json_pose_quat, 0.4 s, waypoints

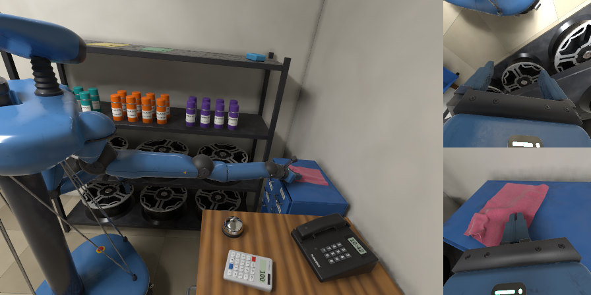R 857 -622 909, 87 -31 -39, -34 -94 -1, 4. L 302 212 609, 14 0 -99, 0 100 0, 94. Camera -105 -918 1513, 67 58 -47, 69 -72 9
{"right": {"position": [0.857, -0.622, 0.909], "rotation": [0.093, 0.820, -0.145, 0.545], "gripper": 0.004}, "left": {"position": [0.302, 0.212, 0.609], "rotation": [0.069, 0.000, 0.998, -0.001], "gripper": 0.094}}

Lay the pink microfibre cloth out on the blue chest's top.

{"right": {"position": [0.856, -0.607, 0.933], "rotation": [0.086, 0.825, -0.134, 0.542], "gripper": 0.022}}
